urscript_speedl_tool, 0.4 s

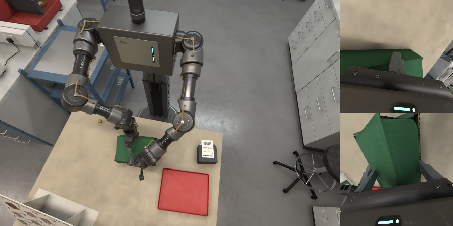R -231 1060 319, -3 97 -25, 8 25 97, 110. L -230 1102 195, -50 86 4, -86 -50 8, 0. Base. Camera 2036, 0 89 45, 100 0 0

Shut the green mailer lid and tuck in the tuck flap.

speedl(in_tool([-0.001, -0.016, 0.010, -0.02, 0.00, 0.00]), a=5) # right
rq_move(2) # right
speedl(in_tool([0.000, 0.000, 0.000, 0.00, 0.00, 0.00]), a=5) # left
rq_move(255) # left
set_base([0.000, 0.000, 0.000])
